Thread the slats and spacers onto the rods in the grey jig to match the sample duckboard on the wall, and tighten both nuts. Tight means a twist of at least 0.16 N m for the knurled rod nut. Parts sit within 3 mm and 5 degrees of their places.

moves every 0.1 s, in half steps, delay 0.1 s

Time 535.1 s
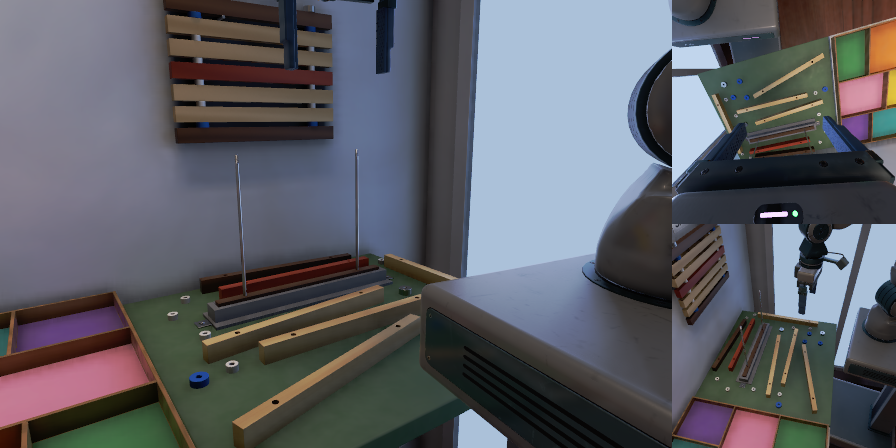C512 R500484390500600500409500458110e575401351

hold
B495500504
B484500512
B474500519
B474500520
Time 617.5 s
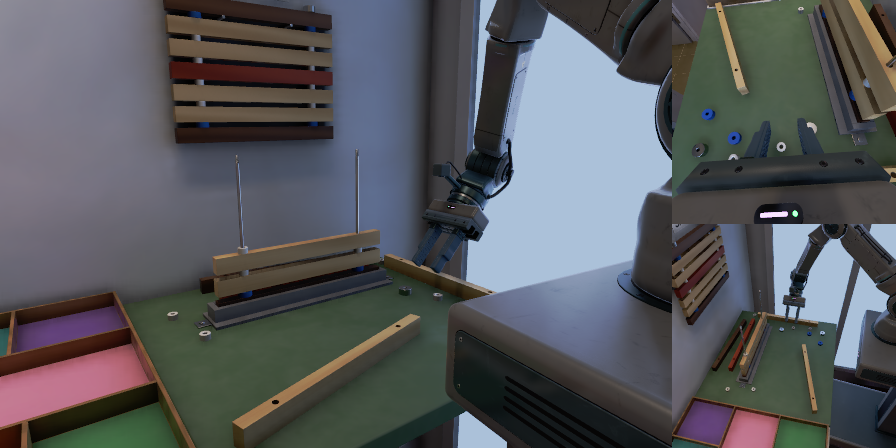C512 R540564443443574464446500584038e571445420

R511508502500498500500
R504502500
hold
hold
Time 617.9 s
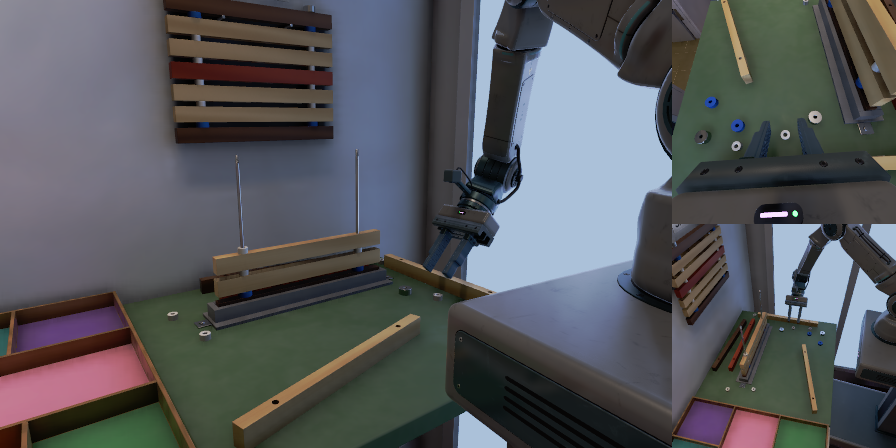C512 R543566443444574463445500583038e572446420

hold
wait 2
R499516498
R499530496
R499534498
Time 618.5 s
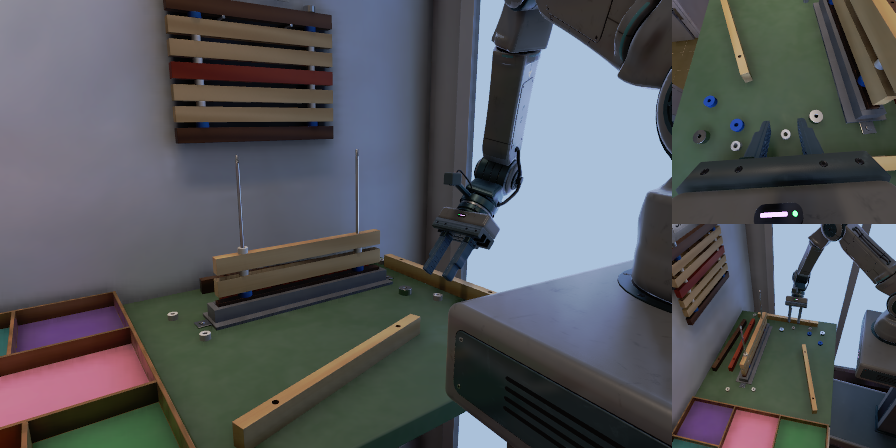C512 R543570443444574463445500583038e572449422

R500532500
R500528500
R499522503
R498516501
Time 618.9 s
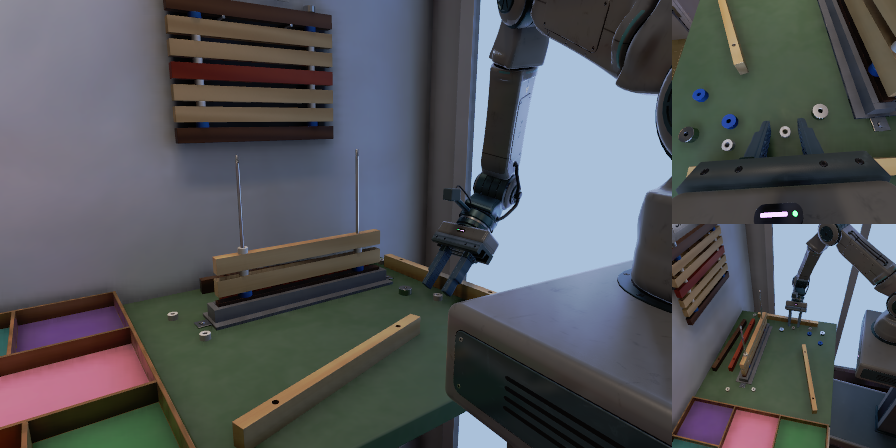C512 R543575443444574463445500583038e572453424

R499512498
R499508498
R500506500
R500504500
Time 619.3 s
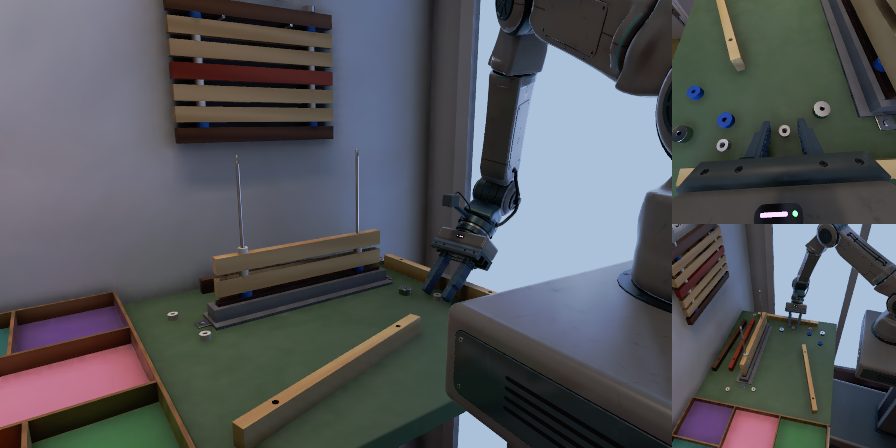C512 R543577443444574463445500583038e572455425

hold
hold
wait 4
R500500500502500499473
hold
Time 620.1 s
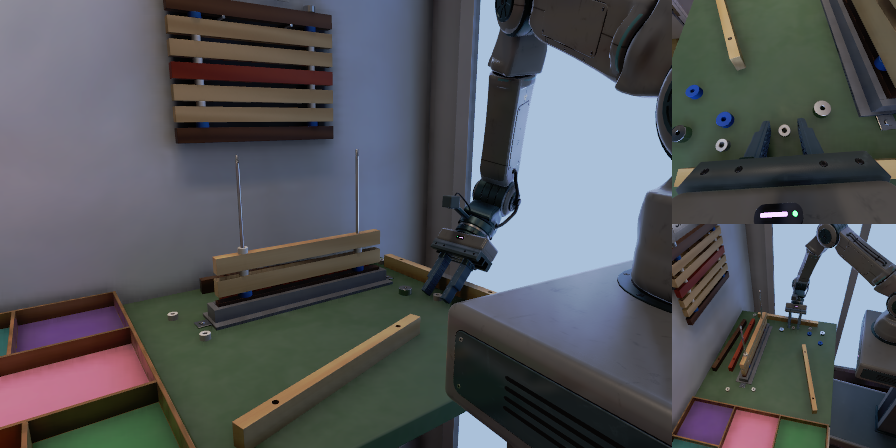C512 R543577443444575463445500583018e572455425

hold
hold
R500488500
R497466499
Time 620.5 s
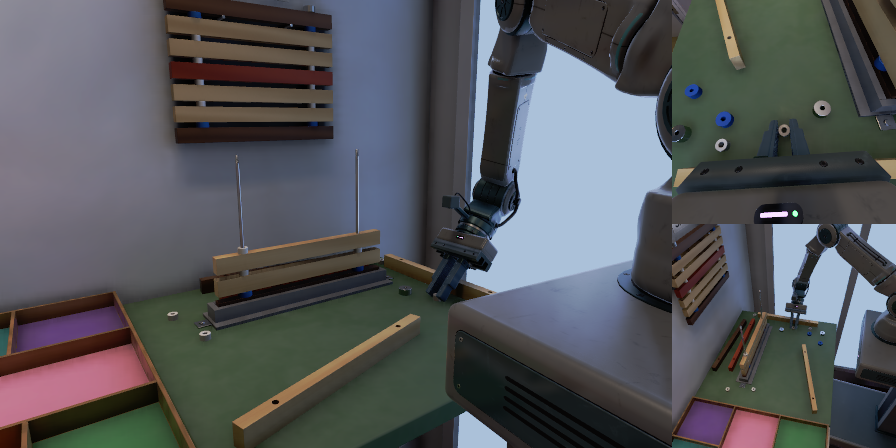C512 R543576443444575463445500583016e572454425

R492438501500502500500
R481414507500504500500
R471400513498506501500
R463398521498508501500
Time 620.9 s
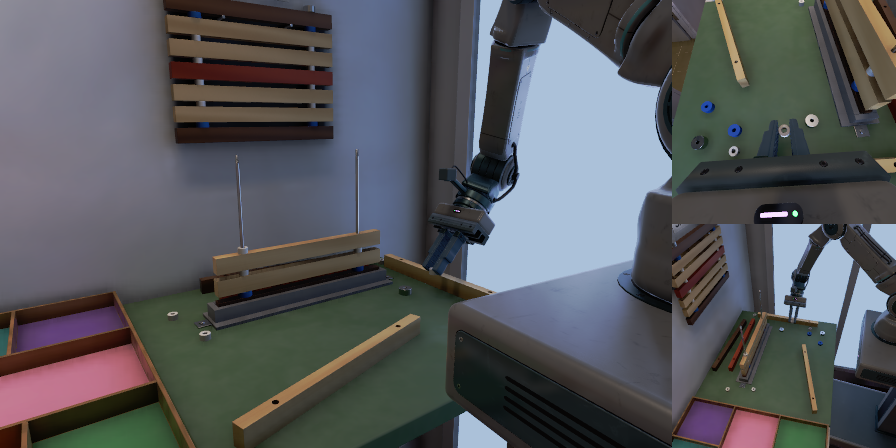C512 R539559445443575465447500585016e571442417

R458398525500510500500
R456398524500510500500
R452398525500512500500
R448398527498512501500
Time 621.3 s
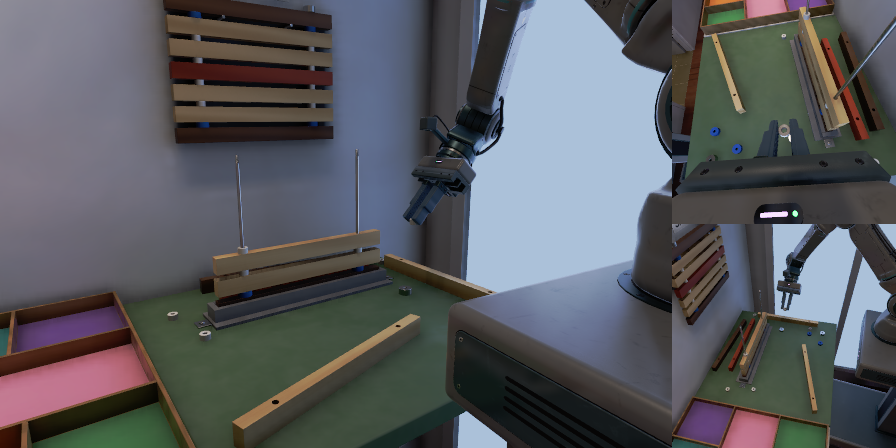C512 R529537450441575470454500589016e568430407

R445402530499510503500
R445406530501510502500
R444412532500512500500
R441418536500512500500
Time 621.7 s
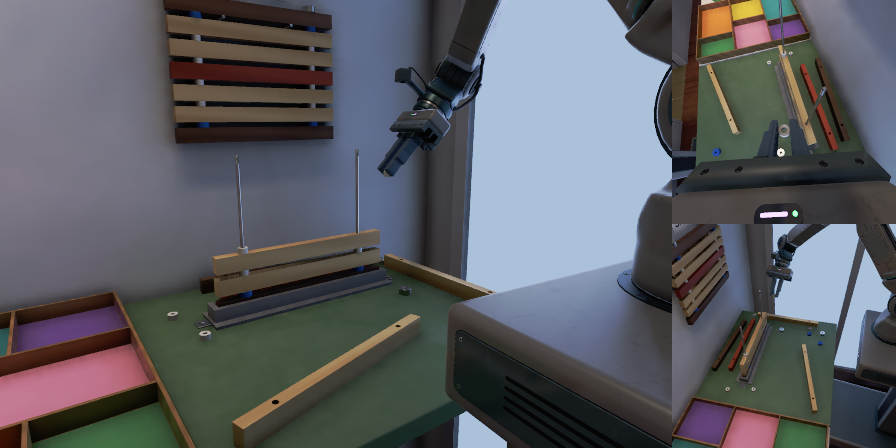C512 R517516457439575474462500592016e565424399

R445432534500510500500
R453450527501508502500
R466476517
R480506510500502500500
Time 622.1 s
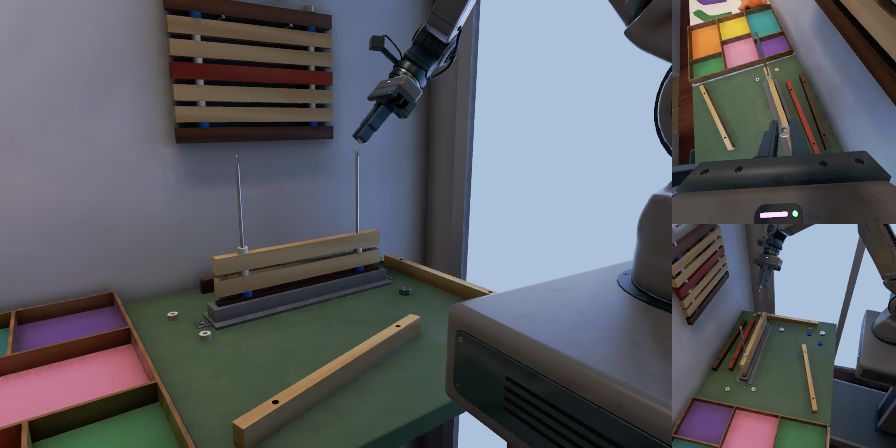C512 R506506463437574478467500594016e562423398

R492518507500502500500
hold
hold
hold
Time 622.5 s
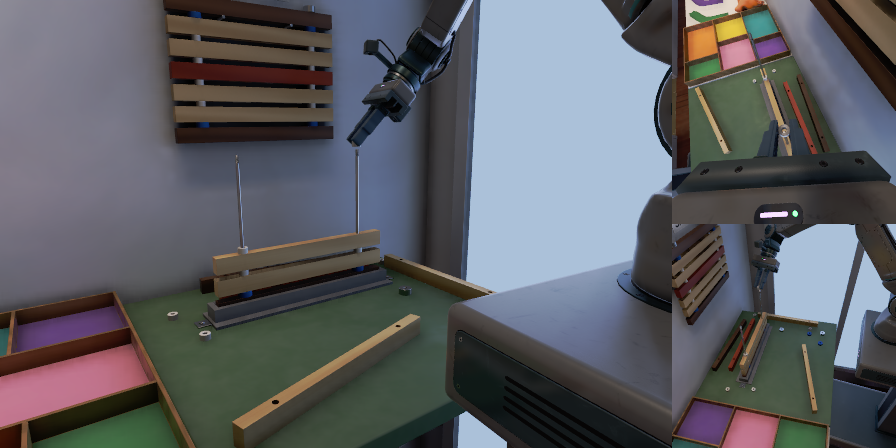C512 R506508464437574479468500595016e561425399

hold
R502504499
R504506499
R502506499
R500506500
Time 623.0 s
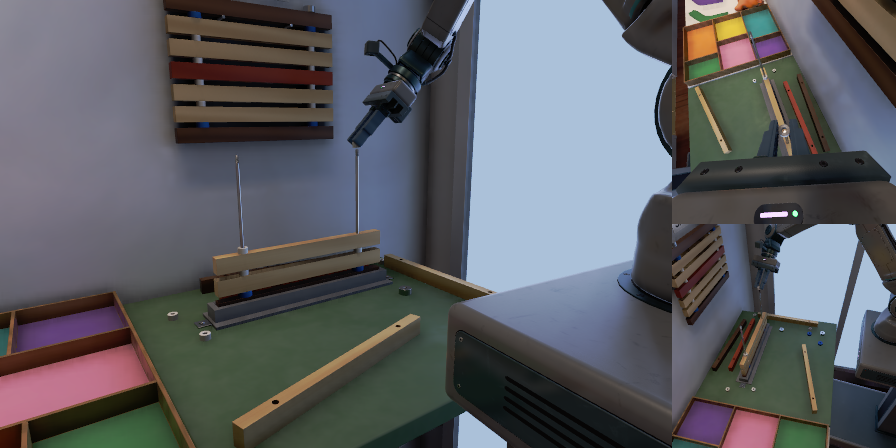C512 R506509463437574479468500595016e561425399

R500508500
R499510498
hold
hold
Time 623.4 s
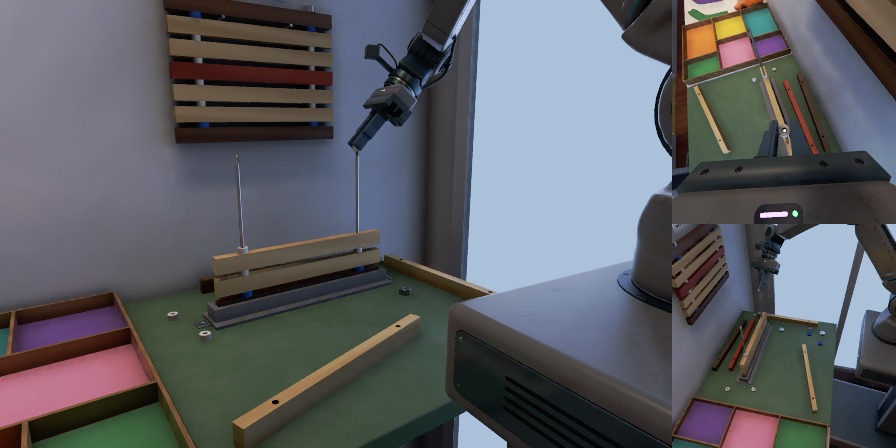C512 R506510463437574479468500595016e561425400

hold
hold
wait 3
R500516500
R500536500
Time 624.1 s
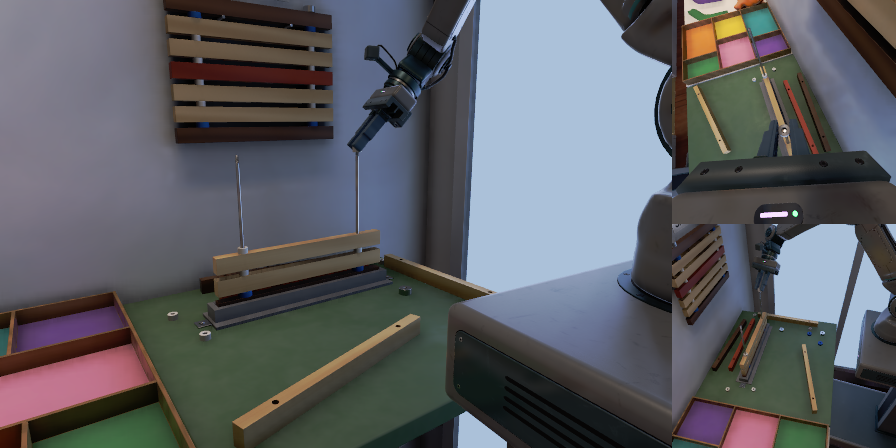C512 R506511463437575479468500595016e561426400

R501558502e488522520
R500572500
R500582500
R500586500
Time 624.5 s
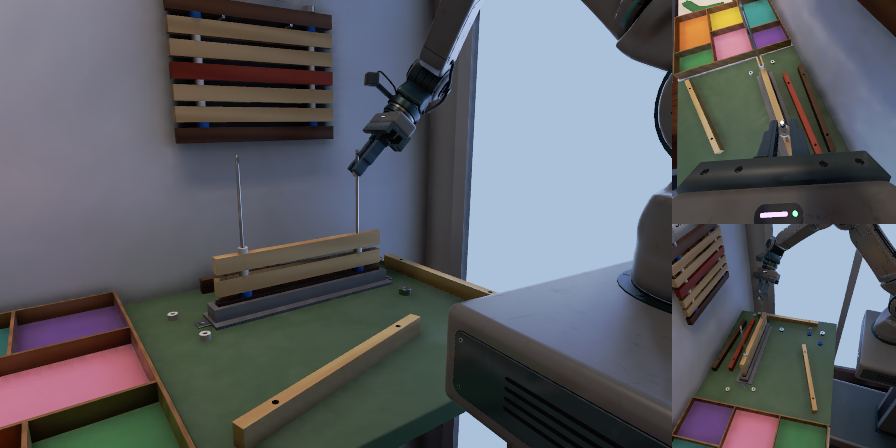C512 R506526463437574478468500595016e559431406

R500586500
R499582498
R499568498
R500554500
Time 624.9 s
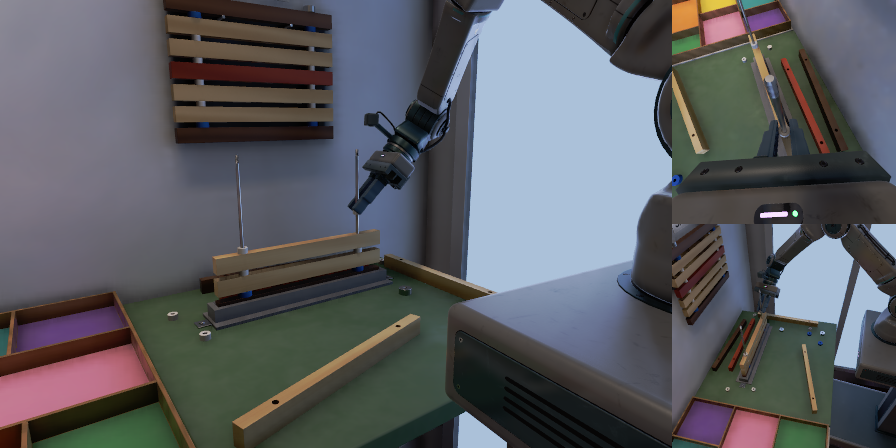C512 R506544463437574478468500595015e558440412

R502540499
R502526499
hold
R500502500
